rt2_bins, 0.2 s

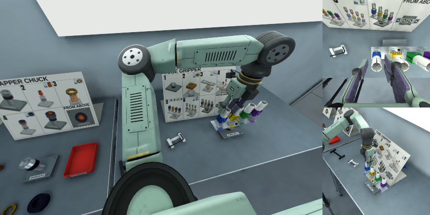R 472 -359 190, 0 0 -100, 0 -100 0, 42. Base. Head -12 48. Camera 233 -17 542, 65 -14 -74, -21 -98 0

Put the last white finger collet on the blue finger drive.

0 129 128 137 128 128 128 165 128 128 128 128 128
